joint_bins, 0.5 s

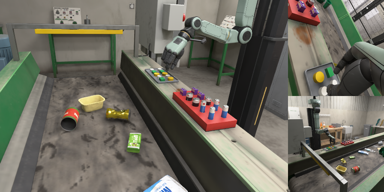R joints -3 -9 115 11 -65 -38, 523 60 270, 18 -17 -97, 82 57 5, 17, tips 20 31 148, 20 81 150, 8 52 89, -13 48 80. Torso joints 827. Base. Camera 997 1055 590, -29 -86 -41, -95 30 5

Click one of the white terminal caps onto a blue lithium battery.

139 124 119 133 141 117 38 128 128 128 128 128 128 128 128 128 128 128 128 128 128 128 128
